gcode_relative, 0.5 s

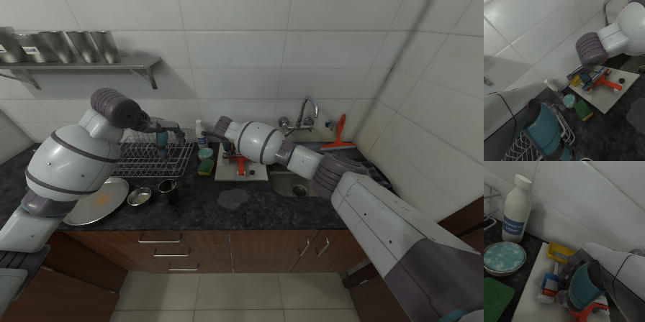R 887 64 73, 0 0 -100, 97 -24 0, 21, tips 21 38 153, 34 80 155, 9 79 154. L 688 272 245, 0 0 -100, -97 26 0, 86, tips 21 -5 153, 30 -111 155, 6 -112 154. Base. Head 0 42. Camera 180 0 646, 74 0 -67, 0 -100 0

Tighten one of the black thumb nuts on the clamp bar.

T1 G91 G1 X0.1 Y-2.2 Z0.3 A0.2 B0.2 C43.2 S27.0
T1 M100 (thumb) -0.6 -2.8 -0.1
T1 M100 (index) 0.1 3.4 0.2
T1 M100 (middle) 0.0 3.7 0.0
T2 G91 G1 X0.0 Y0.0 Z0.0 A0.0 B0.0 C0.0 S86.4
